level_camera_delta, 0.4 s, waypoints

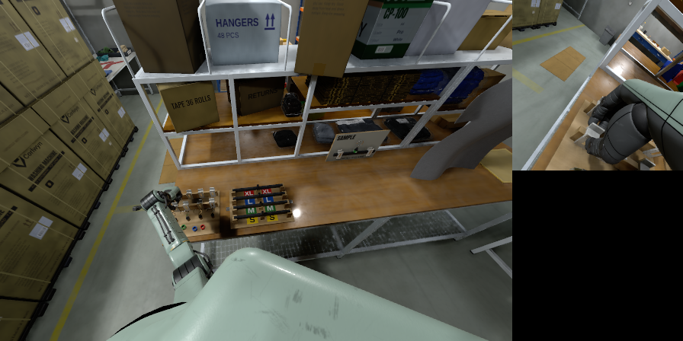R -443 835 489, 0 100 0, -12 0 99, 18, tips 20 35 148, 31 72 150, 8 73 150, -13 48 77. Base. Head -69 49. Camera 911, 0 75 66, 100 0 0

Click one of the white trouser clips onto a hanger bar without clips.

R504443500500500500485t501518495i498488496m499490496r500500496 B500500500
